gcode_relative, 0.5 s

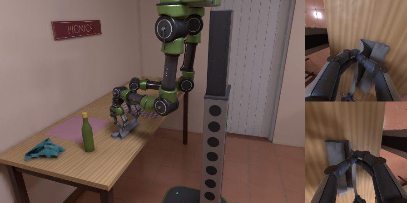R 442 -94 78, -29 -1 -96, -96 -1 29, 0, tips 0 -5 145, 12 4 147, -12 4 147. L 450 96 76, -28 0 -96, 96 0 -28, 0, tips 0 7 146, 12 -3 147, -12 -3 147. Base. Camera -222 1261 726, 35 -87 -34, -93 -36 -3

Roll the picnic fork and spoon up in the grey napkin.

T1 G91 G1 X17.5 Y0.0 Z1.3 A0.2 B2.9 C0.0 S0.0
T2 G91 G1 X17.2 Y0.7 Z3.7 A0.0 B3.1 C0.0 S0.6
